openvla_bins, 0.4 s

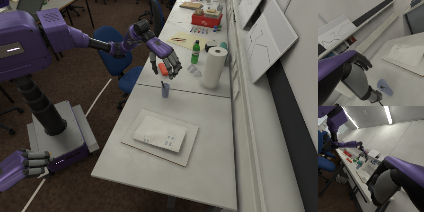R -544 272 903, 53 16 83, 55 -81 -19, 0, tips 37 77 141, 30 82 217, 11 76 130, -17 70 116, -39 68 105. L 33 -228 1269, 20 79 58, -71 -29 64, 125, tips 26 -6 218, 37 -157 220, 7 -158 219, -22 -158 213, -49 -177 182. Camera 977, 0 -68 -73

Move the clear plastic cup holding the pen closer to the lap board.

128 128 128 128 128 128 0 128 128 128 128 128 128 128 128 128 128 128 128 128 128 128 127 124 125 128 128 128 190 128 128 128 128 128 128 128 128 128 128 128 128 128 133 131
